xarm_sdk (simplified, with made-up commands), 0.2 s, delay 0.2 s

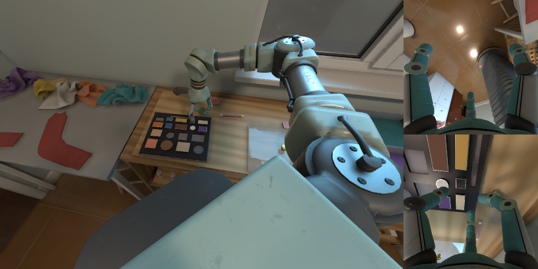R 513 -311 68, -1 1 -100, 43 -90 -1, 52, tips 0 -53 147, 21 13 146, -21 13 147. L 425 511 342, -1 0 -100, 70 -71 0, 142, tips 0 82 147, 71 -41 147, -71 -41 147. Base. Head -34 54. Camera 86 -40 599, 48 -33 -81, -56 -83 0
right.set_servo_cartesian([513.2, -310.6, 67.9, -179.2, 0.1, 25.4])
right.set_gripper_position(313)
right.move_thumb(0.0, -52.7, 146.6)
right.move_index(21.4, 12.7, 146.5)
right.move_middle(-21.3, 12.9, 146.8)
left.set_servo_cartesian([425.5, 510.7, 342.5, -179.9, 0.3, 44.6])
left.set_gripper_position(850)
left.move_thumb(0.0, 82.0, 146.6)
left.move_index(71.1, -41.0, 146.5)
left.move_middle(-71.1, -41.0, 146.5)
base.move(0.0, 0.0, 0.0)
head.move(-33.8, 54.2)

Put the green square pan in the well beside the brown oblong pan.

right.set_servo_cartesian([554.9, -372.9, 54.4, -179.6, -0.1, 10.6])
right.set_gripper_position(311)
right.move_thumb(0.0, -52.5, 146.6)
right.move_index(21.6, 13.0, 146.6)
right.move_middle(-21.3, 13.5, 146.7)
left.set_servo_cartesian([425.5, 510.9, 342.3, -179.9, 0.3, 44.6])
base.move(-0.1, -0.1, 0.0)
